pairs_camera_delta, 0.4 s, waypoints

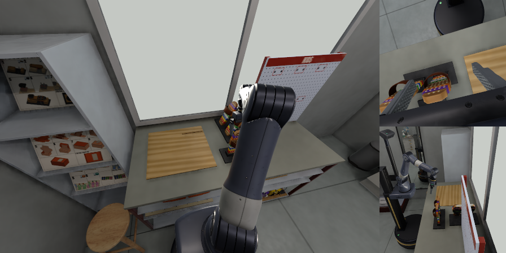R 292 29 719, 5 88 47, -98 14 -15, 110. Base. Head -12 43. Camera 843, 0 -73 -68

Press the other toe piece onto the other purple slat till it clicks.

done
